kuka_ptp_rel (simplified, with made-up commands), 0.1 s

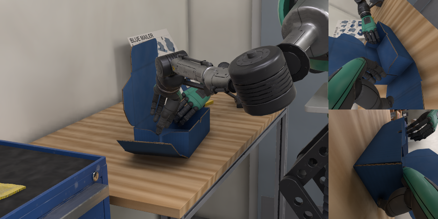R joints 26 43 -44 97 83 -36 -94, 501 -91 27, 64 18 -75, -15 98 12, 6, tips 13 37 123, 21 57 124, 4 58 125, -13 59 122, -28 61 110. L joints 16 71 -29 124 76 -47 -48, 413 205 108, 37 7 -93, -21 98 -1, 45, tips 16 -17 124, 21 -77 125, 4 -77 125, -13 -77 122, -28 -80 109. Torso joints 350. Base. Camera -150 1273 484, 45 -86 -26, -89 -45 -3

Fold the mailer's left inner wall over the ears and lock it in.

R: GRIP(0.0)
L: PTP_REL {A1 1.44, A2 -0.09, A3 0.50, A4 -2.76, A5 4.98, A6 -4.18, A7 0.39}
L: GRIP(45.2)
